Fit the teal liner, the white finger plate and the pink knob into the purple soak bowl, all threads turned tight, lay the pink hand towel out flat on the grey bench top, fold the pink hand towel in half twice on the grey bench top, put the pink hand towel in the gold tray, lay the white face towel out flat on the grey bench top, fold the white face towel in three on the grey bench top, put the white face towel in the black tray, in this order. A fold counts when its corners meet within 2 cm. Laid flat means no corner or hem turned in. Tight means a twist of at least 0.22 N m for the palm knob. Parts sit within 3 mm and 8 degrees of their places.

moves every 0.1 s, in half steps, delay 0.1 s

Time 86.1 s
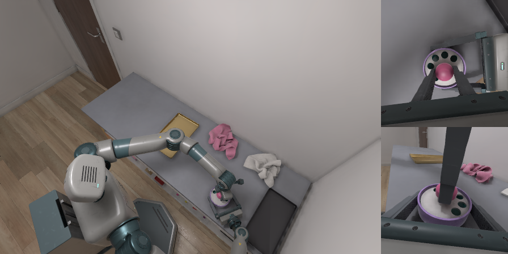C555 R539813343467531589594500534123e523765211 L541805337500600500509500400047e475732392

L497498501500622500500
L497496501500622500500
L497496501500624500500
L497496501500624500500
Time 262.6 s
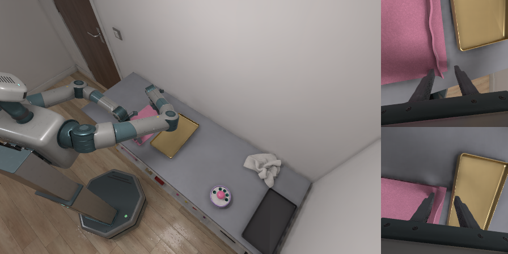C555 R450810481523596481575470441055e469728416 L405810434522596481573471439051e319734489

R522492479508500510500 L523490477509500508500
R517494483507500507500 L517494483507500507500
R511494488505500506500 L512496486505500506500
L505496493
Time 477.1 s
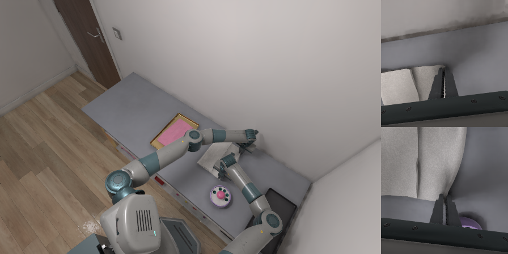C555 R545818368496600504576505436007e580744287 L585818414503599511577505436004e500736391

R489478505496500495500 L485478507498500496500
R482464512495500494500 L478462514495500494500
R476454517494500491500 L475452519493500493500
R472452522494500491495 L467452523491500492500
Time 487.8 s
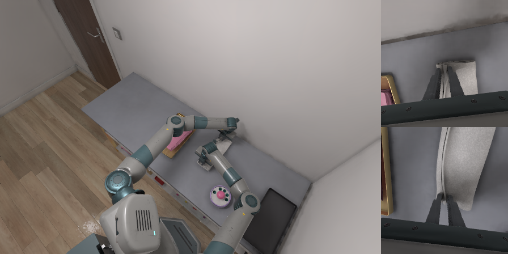C555 R514815394485598515575521438009e562746307 L552815440491597521577520439019e475733413

R499502497500500500510
R499502497
hold
hold
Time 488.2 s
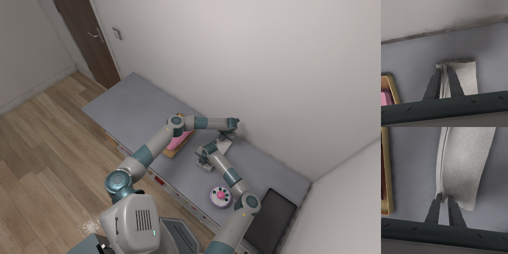C555 R514815394485598515575521438019e562746307 L552815440491597521577520439019e475733413

hold
R499500497505500506500 L499498497507498507500
R501500496513500514500 L499496497511498515500
R503498495517500521500 L501496496517498521500
R503496495520500524500 L501494496520498524500
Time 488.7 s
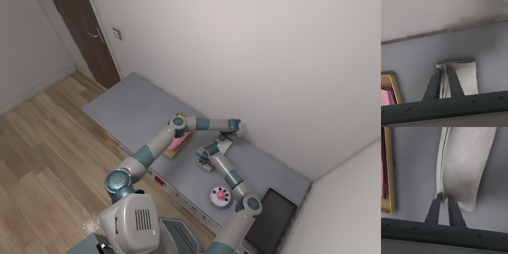C555 R514815394479595521574530439019e565749303 L552815440484595526575529441019e481733410

R502496497520498524500 L499494497522496525500
R499494497520500524500 L499492497520496524500
R499496497515500517500 L499494497516498516500
L498496499509500508500
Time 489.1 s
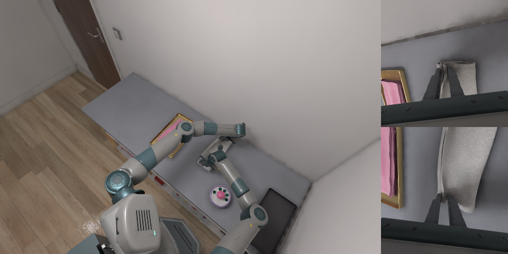C555 R515814394466589531568546443019e570755294 L553814440471589536571545446019e490733402

hold
hold
hold
R497498501500500500494 L496496499500500500494
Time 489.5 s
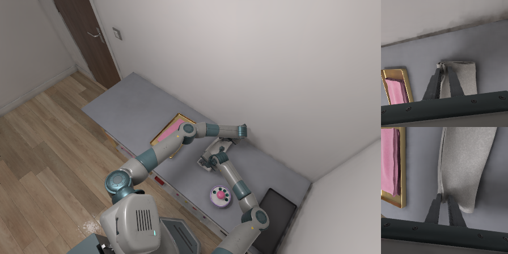C555 R515814394465588532568547444019e571756293 L553814440470588537571546447019e491733401

R494498501500500500491 L494496501500500500491
R493496503 L492494502500500500496
R491494503500500500495 L492494502500500500495
R493494503500500500495
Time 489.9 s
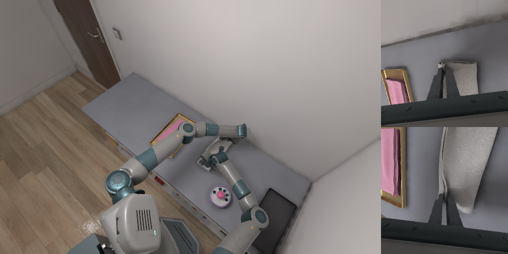C555 R514814394465588532568547444005e570756294 L552814441470588537571546447005e490733402

R494494501 L494494501
hold
hold
R499498497500500500490 L497498498500500500490
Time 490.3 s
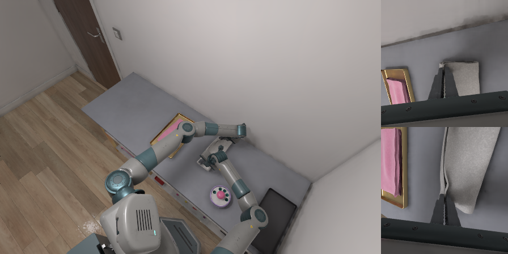C555 R513813395465588532568547444005e570755295 L551813441470588537571546447005e490733402

hold
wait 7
L497496498
hold
hold
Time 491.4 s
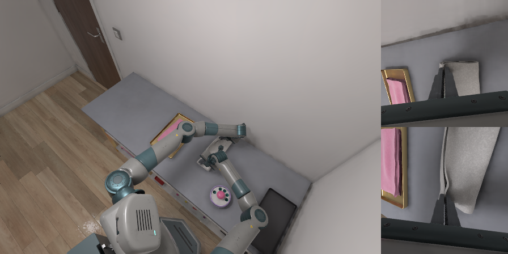C555 R513813395465588532568547444004e570755295 L551813441470588537571546447004e489733403

hold
hold
R499492497498500496500 L499492497498500496500
R501486498494500491500 L501486496494500491500
R501478498489500485500 L501478496489502485500
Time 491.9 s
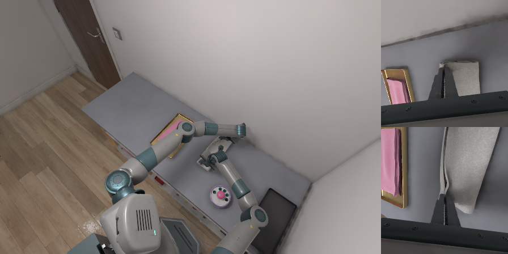C555 R513813395466589531568546443004e569754296 L551813441471589536571545446004e488732404

R501476496484500481500 L501476496484502481500
R501478496483500479500 L501476496483502479500
R502482494482500477500 L501480496482502477500
R502484494482500477500 L502484494482504477500
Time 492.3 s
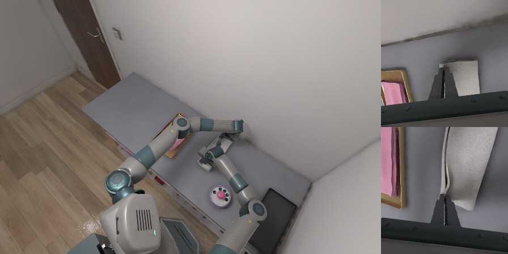C555 R514810394476594523573533440004e566746303 L552809441481594528575532442004e479730411

R502486494482500477500 L503486495482504477500
R503486495482500477500 L502488494482504477500
R502486494482500477500 L502486494480502479500
R501486496482502480500 L502486494482502480500
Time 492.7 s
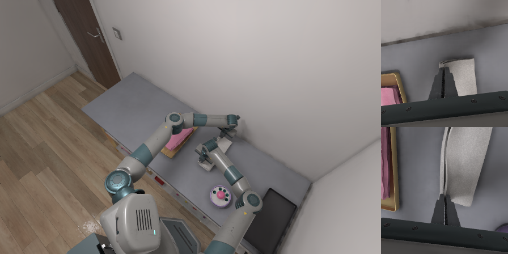C555 R514808394489599512576516437004e560739311 L552807440495598518577516438004e470729417

R502488497485502483500 L503488495485502483500
R502490497489500485500 L502490494489502485500
R502492497491500489500 L501492496491502489500
R501492496 L501492496
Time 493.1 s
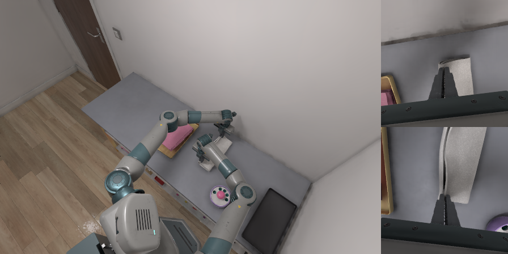C555 R515806394499600503577503436004e554734316 L553806440505599509577502436003e465730419

R501496496498500496500
hold
hold
hold
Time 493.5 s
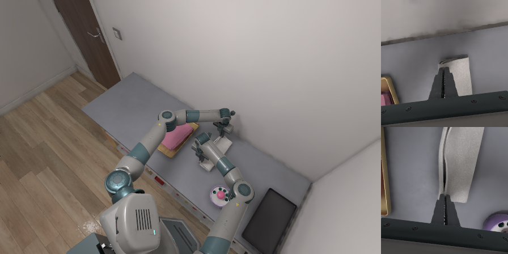C555 R515805394501600502577500436003e554734317 L553805440507599508577500436003e464730420

R496498499 L496498499499500497500
R492498502497500498500 L492500502498500496500
R488500506496500495500 L488502506496500495500
R483502510495500494500 L485502507496500495500
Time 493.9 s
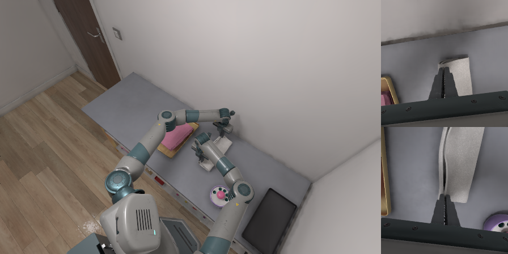C555 R514806394502600501577499436003e552734319 L552806440508599507577498436003e462731420

R485504511 L484504509496500495500
R486508510498500496500 L484508509
R488512506 L487514508
R489516505 L491518506
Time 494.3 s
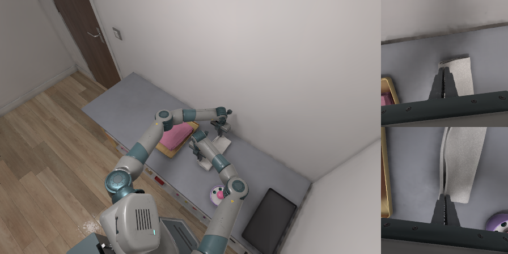C555 R511807396505600499577496436003e547734322 L549807442510599505576495436003e459732422

R492518504502500501500 L492520504
R493520503503500502500 L493518503502500504500
R496518499505500503500 L494516501504500505500
R497514498504500505500 L497512501504500505500
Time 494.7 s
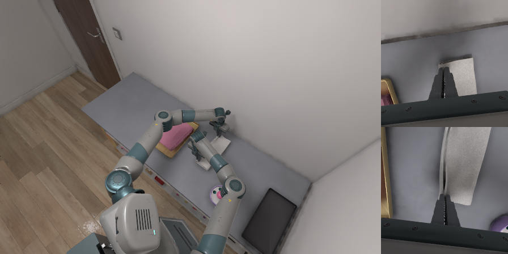C555 R510811398504600499577497436003e546736322 L548811444509599505577496436003e459734421

R499510497504500505500 L498510499505500503500
R499508497 L498506499
R499504497503500502500
hold
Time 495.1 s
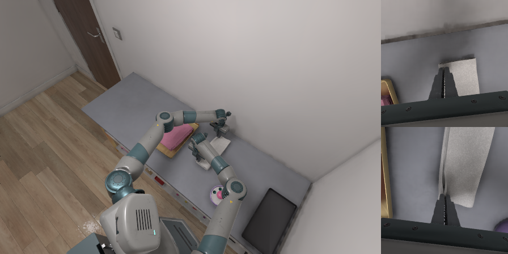C555 R510813398502600502577500436003e547738320 L548813444507599508577499436003e460734421

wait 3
L499498497
hold
hold
R499504497 L501502498501500503500
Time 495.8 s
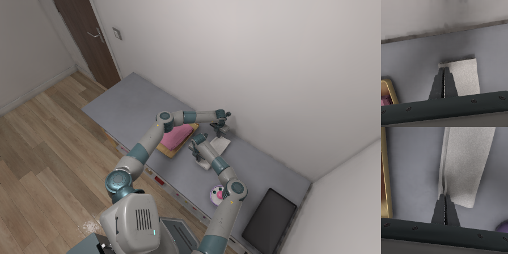C555 R510813398501600502577501436003e547738320 L548813444507599508577499436003e460734421

R497508498502500504500 L501506498502500504500
R497512498 L498510499504498505500
R498510499504500505500 L497510498505498503500
R498508499505500503500 L497508498505500503500
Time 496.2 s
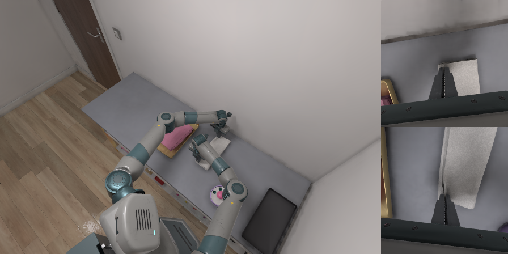C555 R509815398499600503577503436003e548739319 L548815444505599509577502436003e462735420

R498508499505500503500 L498508499505500503500
hold
R498504499501500503514 L498504499501500503515
R497500501499500502507 L497504501501500503507
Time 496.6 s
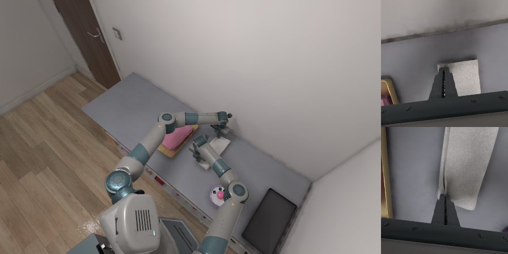C555 R509816398497600505577505436017e549741318 L548815444503599511577504436014e463735419

R495500504500500500500 L493504503500500500504
R492498504500500500509 L493504503
R491498506502500501518 L489502505502500501516
R491496506503500502500 L489500505503500502500
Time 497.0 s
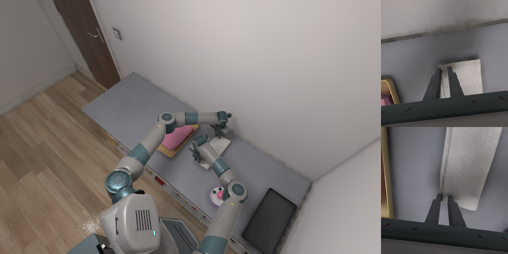C555 R508816399497600505577505436028e548741319 L547816445503599511577505436027e462735420

R492496504505500506510 L491498506505500506509
R491494503507500507500 L488494506507498507500
R491494503509500508500 L489494505507498507500
R492496504 L491494503505500506500
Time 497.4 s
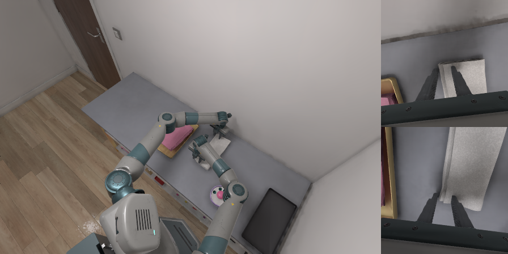C555 R507815400493599508576510436038e549742318 L545815446499599514577510437037e463734419

hold
L498496499502500501500
hold
hold
R499488497 L499488497500500500504
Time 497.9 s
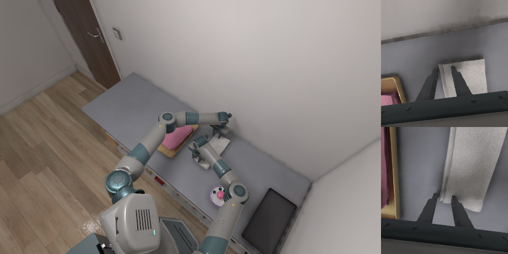C555 R506815401492599510576512436038e550742318 L545815447498599515577512437037e463734419

R501476496500500500504 L499478497500500500505
R503464495 L502464494
R509458494498500499510 L505458486498500499509
R521460490495500497500 L513460475493500495500
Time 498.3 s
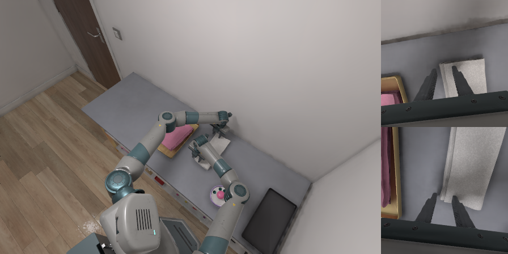C555 R507811400492599510576512436051e551739318 L545811447498599515577511437051e463731420

R535466485490500493509 L519466465489502495510
R544472482490500490500 L525472457487502494500
R545476480490500490504 L526476455486502493503
R539478483491500492500 L523480460487500494500
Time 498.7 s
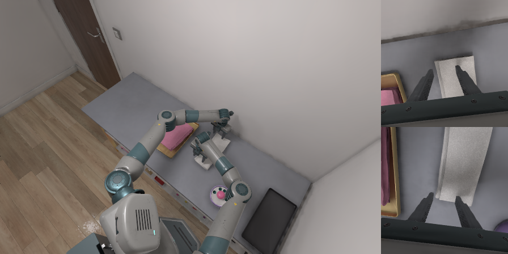C555 R513806399496600505577506436064e552734318 L548806441501600509577505436064e464730420

R527484485492500494500 L515486471491500496500
R515490493 L508492481
hold
hold
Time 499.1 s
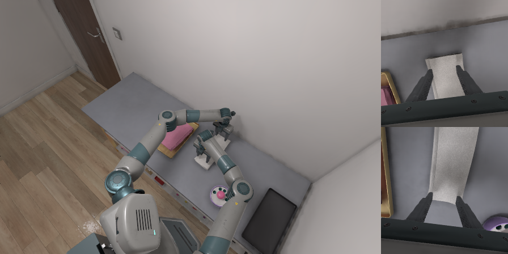C555 R517804397499600501577501436064e552732318 L551804437503600504577500436064e465730419

hold
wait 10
R499504497 L499504497
R499514497 L501512498
R499526497 L499522497
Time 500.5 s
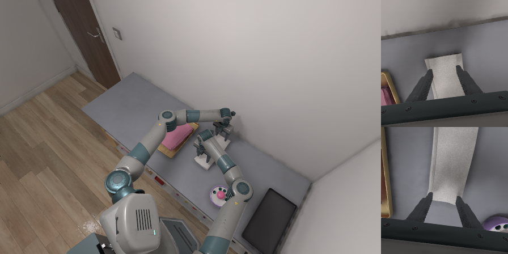C555 R517805397500600500577501436064e552733318 L551805437503600504577500436064e465730419

R499532497 L499528497
R501536496 L499532497
R499536497501500498500 L499532497
R499536497 L498534496
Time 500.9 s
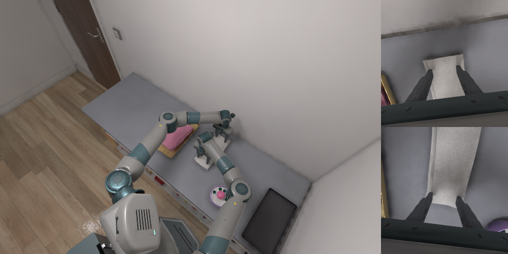C555 R517811397500600500577500436064e551736318 L551811437503600504577500436064e465733419

R499532497 L498534496
R499528497 L499528497
R501520498 L499518497
R501510498500500500500 L499508497
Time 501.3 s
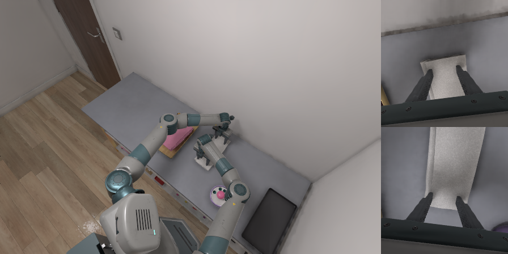C555 R517816397500600501577500436064e550739318 L551816437503600504577500436064e466736418

hold
hold
R501504498500500500496 L499502497500502500496
L499502497
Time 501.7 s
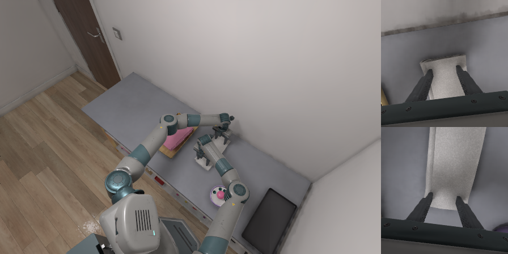C555 R517817397500600500577500436060e550739318 L551816437503600504577500436059e466736418

R499502497500500500497 L499500497500500500497
L498500499500500500500
R499502497500500500496 L498500499500500500496
hold
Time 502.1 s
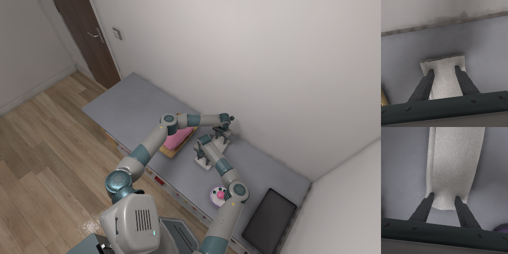C555 R518817397500600500577500436054e550739318 L551816437503600504577500436053e466736418

R499502497500500500497 L499500497500500500497
hold
R499502497500500500496 L499500497500500500496
hold
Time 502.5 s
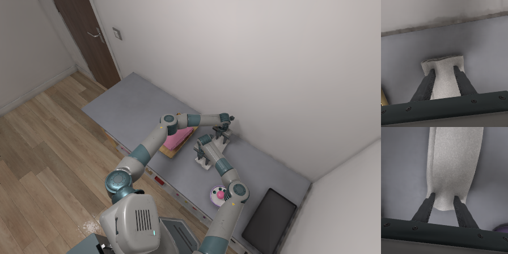C555 R518817397500600500577500436048e550739318 L551816437504600504577500436046e466736418

R499502497500500500497 L499500497500500500497
hold
R499502497500500500496 L499500497500500500496
hold
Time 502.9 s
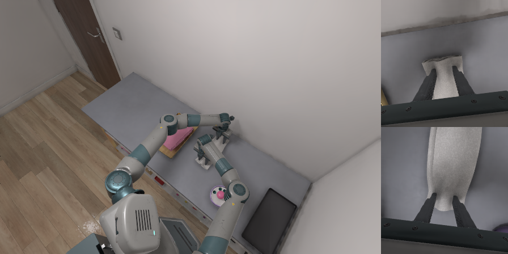C555 R518817397500600500577500436041e550739318 L551816437504600504577500436040e466736418

R499504497500500500497
hold
R499504497500500500496 L498500496500500500496
hold
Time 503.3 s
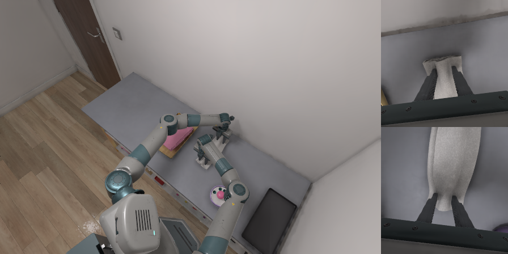C555 R518817397500600500577500436036e550739319 L551816437504600504576500436036e466736418

R499502497500500500497 L498500499500500500497
hold
R499502497500500500496 L498500499500500500496
hold
